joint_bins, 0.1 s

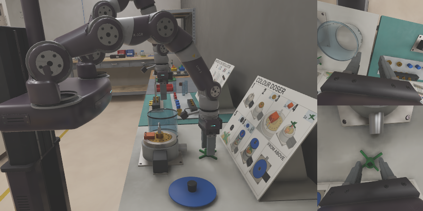R joints -22 68 6 74 0 34 15, 509 -8 29, -1 -1 -100, -13 99 -1, 50. L joints 21 25 16 122 0 17 -21, 354 303 160, 1 0 -100, 0 100 0, 52. Torso joints 826. Base. Camera 350 -812 443, -2 96 -29, 100 1 -5

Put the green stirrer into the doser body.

128 128 128 128 128 128 128 135 128 128 128 128 128 128 128 140 128 128 128 128
